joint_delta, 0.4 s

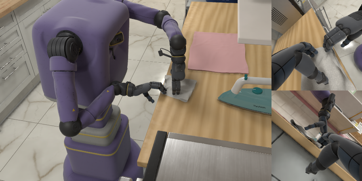R joints 14 34 -63 127 -59 -65 78, 419 -106 883, 75 7 -66, 66 6 75, 70, tips 16 -3 106, 26 83 107, 7 83 107. L joints 82 5 -81 78 75 -71 -4, 493 -63 926, -5 23 -97, -26 94 24, 75, tips 17 5 106, 26 -85 106, 7 -85 106. Torso joints 329. Camera 656 -1144 1730, -25 76 -61, 96 27 -6

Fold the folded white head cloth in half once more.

R496500498503497498498497t500501500i500496501m500500500 L499497496494501496499502t500500500i500498501m500498501
